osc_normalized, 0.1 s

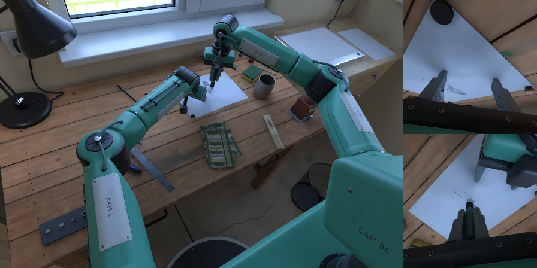R 730 -271 100, 1 0 -100, 51 86 0, 14. L 736 -193 18, 35 -44 -83, 79 62 0, 79. Base. Camera 158 205 699, 46 -39 -80, -48 -87 14

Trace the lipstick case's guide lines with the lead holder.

[-0.008, 0.000, -0.007, 0.000, 0.000, 0.000, 1.00, 0.000, 0.000, 0.000, 0.000, 0.000, 0.000, -0.45, 0.000, 0.000, 0.000]
